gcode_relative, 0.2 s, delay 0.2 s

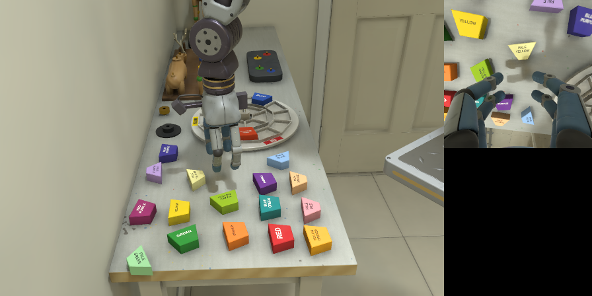R 631 292 67, 1 0 -100, 93 -38 1, 48, tips 18 -32 146, 18 32 146, -18 32 146, -18 -32 146. Base. Camera 14 685 550, 71 -45 -54, -56 -83 -5

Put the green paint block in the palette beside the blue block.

G91 G1 X-25.7 Y37.0 Z-2.1 A0.2 B0.4 C3.3 S47.7
